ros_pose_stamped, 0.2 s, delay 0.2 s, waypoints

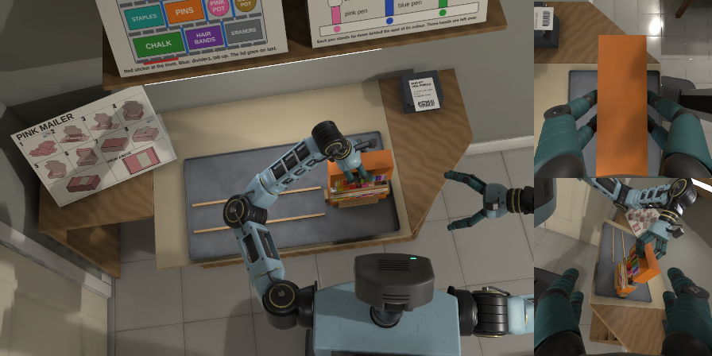R 356 -181 318, 15 88 -44, 87 10 49, 112, tips 19 -66 131, 19 66 131, -19 66 131, -19 -66 131. L 486 47 232, 7 -40 -91, -99 -16 0, 49, tips 19 32 131, 19 -34 131, -19 -33 131, -19 32 131. Base. Camera -169 115 1729, 38 12 -92, 6 -99 -10
right_pose: {position: {x: 0.3563, y: -0.1814, z: 0.3180}, orientation: {x: -0.467, y: -0.710, z: -0.482, w: 0.213}}
right_gripper: {position: 0.1117}
right_thumb: {thumb_x: 0.0186, thumb_y: -0.0658, thumb_z: 0.1307}
right_index: {index_x: 0.0186, index_y: 0.0662, index_z: 0.1306}
right_middle: {middle_x: -0.0186, middle_y: 0.0661, middle_z: 0.1310}
right_ring: {ring_x: -0.0186, ring_y: -0.0659, ring_z: 0.1312}
left_pose: {position: {x: 0.4859, y: 0.0471, z: 0.2316}, orientation: {x: 0.746, y: -0.632, z: 0.159, w: 0.134}}
left_gripper: {position: 0.0489}
left_thumb: {thumb_x: 0.0185, thumb_y: 0.0315, thumb_z: 0.1306}
left_index: {index_x: 0.0186, index_y: -0.0336, index_z: 0.1311}
left_middle: {middle_x: -0.0186, middle_y: -0.0333, middle_z: 0.1310}
left_ring: {ring_x: -0.0186, ring_y: 0.0318, ring_z: 0.1310}
base: {forward: 0.0000, left: 0.0000, turn_left: 0.000}

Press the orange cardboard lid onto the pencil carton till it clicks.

right_pose: {position: {x: 0.3565, y: -0.1815, z: 0.3178}, orientation: {x: -0.467, y: -0.711, z: -0.481, w: 0.213}}
right_index: {index_x: 0.0186, index_y: 0.0661, index_z: 0.1307}
right_middle: {middle_x: -0.0186, middle_y: 0.0664, middle_z: 0.1308}
right_ring: {ring_x: -0.0186, ring_y: -0.0663, ring_z: 0.1306}
left_pose: {position: {x: 0.4867, y: 0.0470, z: 0.1922}, orientation: {x: 0.747, y: -0.630, z: 0.161, w: 0.138}}
left_gripper: {position: 0.0340}
left_thumb: {thumb_x: 0.0185, thumb_y: 0.0142, thumb_z: 0.1266}
left_index: {index_x: 0.0186, index_y: -0.0071, index_z: 0.1242}
left_middle: {middle_x: -0.0186, middle_y: -0.0060, middle_z: 0.1239}
left_ring: {ring_x: -0.0186, ring_y: 0.0054, ring_z: 0.1231}
base: {forward: 0.0004, left: -0.0001, turn_left: 0.001}
